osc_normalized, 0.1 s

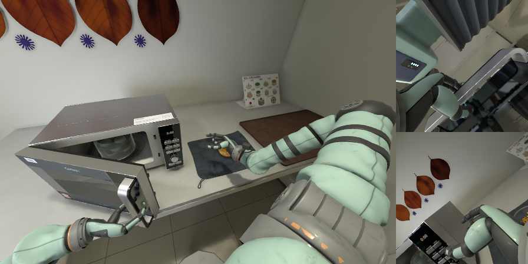R 376 -360 1202, 65 76 1, 76 -65 0, 38, tips 13 5 104, 13 74 106, 5 36 62. L 324 -32 1160, 42 -91 -7, 91 42 -1, 24, tips 13 -21 104, 17 -58 105, 3 -58 105. Base. Head -38 36. Camera 63 -55 1568, 63 -50 -59, -62 -79 0

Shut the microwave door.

[-0.002, -0.018, -0.001, 0.000, 0.000, 0.000, 0.05, 0.000, 0.000, 0.000, 0.000, 0.000, 0.000, 0.000, 0.000, 0.000, 0.085, -0.109, 0.004, 0.003, -0.001, 0.050, 0.40, 0.000, 0.000, 0.000, 0.000, 0.000, 0.000, 0.000, 0.000, 0.000, 0.000, 0.000, 0.000, 0.000, 0.000]
